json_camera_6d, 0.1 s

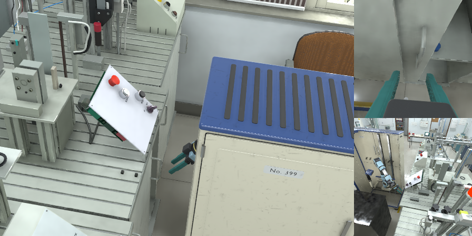R -15 194 1845, -67 50 55, 16 -62 76, 45. Camera 2044, 7 -76 -64
{"arm": {"position": [-0.015, 0.194, 1.845], "rotation": [-0.727, -0.598, -0.336, 0.160, -0.625, 0.764], "gripper": 0.045}}

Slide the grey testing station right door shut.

{"arm": {"position": [-0.014, 0.190, 1.852], "rotation": [-0.712, -0.608, -0.351, 0.161, -0.629, 0.761], "gripper": 0.045}}
